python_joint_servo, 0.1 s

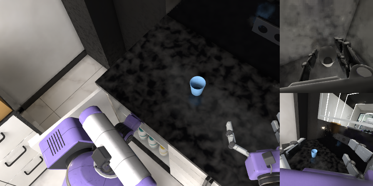R joints 63 74 47 115 -74 75 3, 530 -274 1248, 68 73 -7, 73 -68 -2, 128. L joints 66 9 22 72 -153 49 -29, 846 146 593, 78 -31 -54, -29 -95 12, 62. Torso joints 240. Camera 134 -310 2070, 27 38 -88, 67 -73 -11
right.servo_j([1.105, 1.294, 0.821, 2.008, -1.286, 1.310, 0.058])
right.gripper.move(0.128)
left.servo_j([1.151, 0.151, 0.386, 1.253, -2.676, 0.850, -0.509])
left.gripper.move(0.062)
torso.move(0.240)

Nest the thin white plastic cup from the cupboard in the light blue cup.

right.servo_j([1.104, 1.292, 0.821, 2.010, -1.287, 1.310, 0.058])
left.servo_j([1.018, 0.098, 0.388, 1.463, -2.684, 0.925, -0.498])
left.gripper.move(0.061)
